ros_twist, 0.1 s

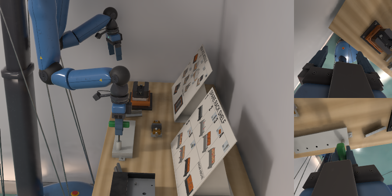R 380 -355 970, 0 0 -100, 1 -100 0, 22. L 294 334 1051, 11 6 -99, 47 -88 0, 94. Base. Camera 499 -1695 1700, -1 92 -40, 100 3 4

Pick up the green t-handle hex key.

right_twist: {linear: {x: 0.003, y: -0.001, z: 0.045}, angular: {x: 0.00, y: 0.00, z: 0.00}}
right_gripper: {position: 0.000}
left_twist: {linear: {x: 0.000, y: 0.000, z: 0.000}, angular: {x: 0.00, y: 0.00, z: 0.00}}
left_gripper: {position: 0.094}
cmd_vel: {linear: {x: 0.000, y: 0.000}, angular: {z: 0.00}}
